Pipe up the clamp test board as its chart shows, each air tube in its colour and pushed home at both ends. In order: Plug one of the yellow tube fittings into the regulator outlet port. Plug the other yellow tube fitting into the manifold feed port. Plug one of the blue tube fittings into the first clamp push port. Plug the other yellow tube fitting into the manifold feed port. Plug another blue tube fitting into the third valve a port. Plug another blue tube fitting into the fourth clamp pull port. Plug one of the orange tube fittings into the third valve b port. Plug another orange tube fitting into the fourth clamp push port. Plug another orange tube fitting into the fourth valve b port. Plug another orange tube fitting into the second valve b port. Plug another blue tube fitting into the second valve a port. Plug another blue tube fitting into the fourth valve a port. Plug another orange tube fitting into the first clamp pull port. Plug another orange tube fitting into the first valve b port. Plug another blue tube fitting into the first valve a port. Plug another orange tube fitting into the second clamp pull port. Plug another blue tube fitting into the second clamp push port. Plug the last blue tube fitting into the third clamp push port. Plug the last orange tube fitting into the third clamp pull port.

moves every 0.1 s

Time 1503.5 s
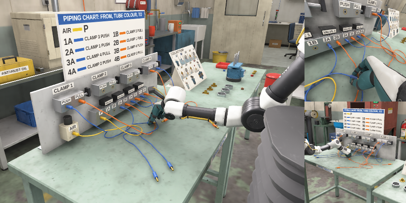C522 R500629500452588500501501600001t516534625i516558627m506543574r490541566l479539560e591586432

R501501499t500504499i501494498l500500499
Rt500508497i501491496m500500498r500500498l500500498
Rt500512495i502487494m500500497r500500497l501500497
Rm500500497
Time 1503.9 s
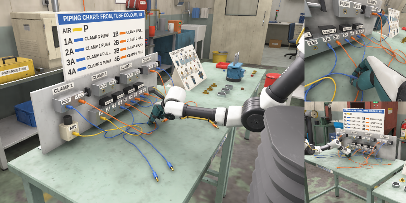C522 R500629500452588500501501600000t516534624i516556625m506543572r490540564l479539558e591586432

Rt500513496i502488496m500500497r500500497l501501497
Rm500500497r500500497
hold
Rm500500497r500500497l500500498
hold
Rm500500497r500501497l500500498
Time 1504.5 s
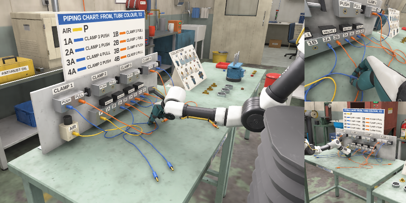C522 R500629500452588500501501600000t516534624i516555626m506544568r490540560l479540554e591586432

R500499499
R499497499m500500497r500501498l500501498
R496497499
R493497499t500511497i502490497m500501498r500501498
